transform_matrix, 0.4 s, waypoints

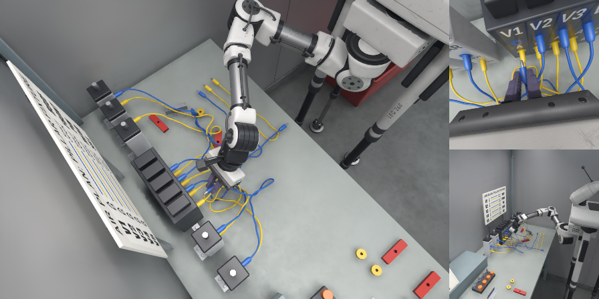R 783 -30 1005, 50 -2 -87, -4 -100 0, 12. Base. Camera 885 192 1846, -23 -32 -92, -76 64 -3
matrix: 0.866 -0.036 0.498 0.783 -0.033 -0.999 -0.015 -0.030 0.498 -0.003 -0.867 1.005; gripper: 0.012
base: 0.000 0.000 0.000

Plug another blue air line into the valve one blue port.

matrix: 0.866 -0.036 0.498 0.819 -0.032 -0.999 -0.016 -0.031 0.498 -0.003 -0.867 1.004; gripper: 0.000
